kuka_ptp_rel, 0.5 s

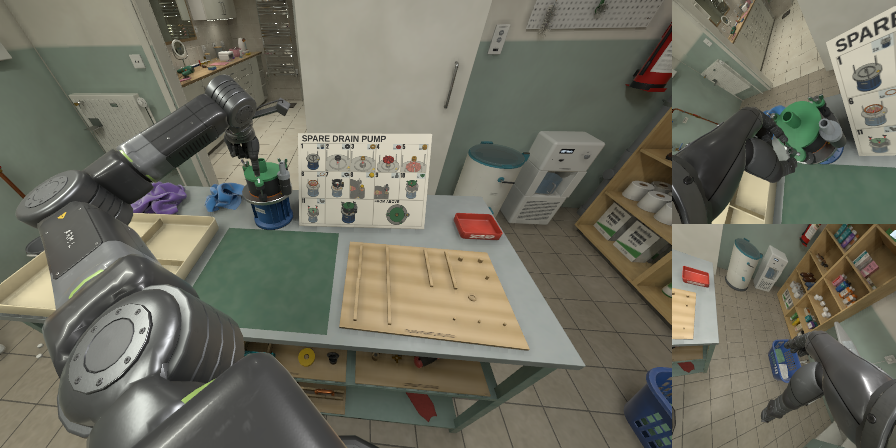R joints 6 125 30 105 117 -75 31, 375 -332 449, 0 0 -100, 100 0 0, 96, tips 15 -12 123, 21 106 124, 4 106 125, -13 107 122, -28 104 102. L joints 107 98 -87 98 57 -92 62, 335 659 235, 0 0 -100, -39 -92 0, 16, tips 15 -25 124, 15 -67 125, 7 -45 63, -10 -42 56, -22 -42 51. Torso joints 312. Base. Head 45 40. Camera 63 61 561, 52 54 -66, 71 -71 -2

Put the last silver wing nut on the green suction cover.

L: PTP_REL {A1 -0.17, A2 -0.25, A3 -0.07, A4 0.11, A5 -0.01, A6 0.00, A7 0.44}
L: GRIP(0.3)
